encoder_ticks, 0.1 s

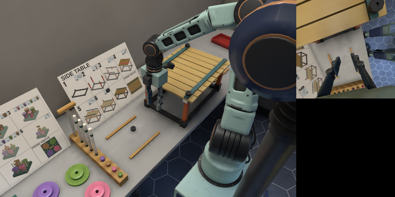R joints 72 26 69 120 -31 55 107, 405 -94 177, -2 -1 -100, -100 3 2, 42. Torso joints 346. Base. Camera -75 485 880, 49 -55 -67, -75 -67 0
2863,2349,2838,3414,1693,2678,3263,42,346,0,0,2048

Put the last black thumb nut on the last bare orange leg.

2767,2438,2811,3397,1595,2666,3173,43,346,0,0,2048
